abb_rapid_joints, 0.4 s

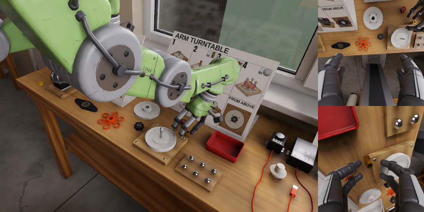R joints 1 25 20 33 155 117 -33, 517 -143 817, -29 24 -93, -94 9 31, 43, tips 18 -29 146, 18 30 147, -18 29 147, -18 -29 146. L joints -24 -37 80 73 111 158 -135, 384 62 1016, 0 0 -100, 0 -100 0, 126, tips 18 74 147, 18 -74 147, -18 -74 147, -18 74 147. Torso joints 811. Base. Camera -8 -455 1389, 61 50 -62, 66 -75 4
T_ROB_R: MoveAbsJ [0.6,25.1,19.8,33.0,154.7,116.5,-32.9], vmax, fine, tool0;
T_ROB_R: g_MoveTo 43.0;
T_ROB_R: Set_thumb [18.4,-29.3,146.5];
T_ROB_R: Set_index [18.4,29.6,146.6];
T_ROB_R: Set_middle [-18.4,28.9,146.6];
T_ROB_R: Set_ring [-18.4,-28.9,146.3];
T_ROB_L: MoveAbsJ [-24.2,-36.6,79.7,73.3,111.1,158.1,-134.7], vmax, fine, tool0;
T_ROB_L: g_MoveTo 126.1;
T_ROB_L: Set_thumb [18.4,74.0,146.6];
T_ROB_L: Set_index [18.4,-74.1,146.5];
T_ROB_L: Set_middle [-18.4,-74.1,146.5];
T_ROB_L: Set_ring [-18.4,74.1,146.5];
Set_torso [811.3];
Set_base [0.0,0.0,0.0];

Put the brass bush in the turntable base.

T_ROB_R: MoveAbsJ [-2.9,12.2,26.5,47.3,150.3,113.2,-14.7], vmax, fine, tool0;
T_ROB_R: g_MoveTo 42.1;
T_ROB_R: Set_thumb [18.4,-27.8,146.5];
T_ROB_R: Set_index [18.4,28.2,146.6];
T_ROB_R: Set_middle [-18.4,27.6,146.7];
T_ROB_R: Set_ring [-18.4,-28.8,146.3];
T_ROB_L: MoveAbsJ [-24.2,-36.4,79.6,73.2,111.2,158.1,-134.7], vmax, fine, tool0;
